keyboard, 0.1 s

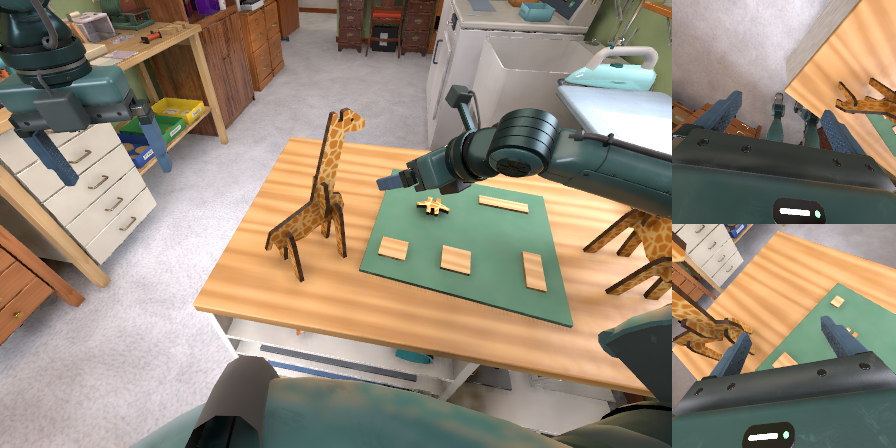R 126 318 438, -42 65 63, 83 -1 56, 98. L -299 240 341, 0 100 0, 97 0 26, 110. Base. Camera 1335, 0 72 70, 100 0 0

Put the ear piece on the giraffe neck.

R> d11 f8 w10 k2 q1 l3
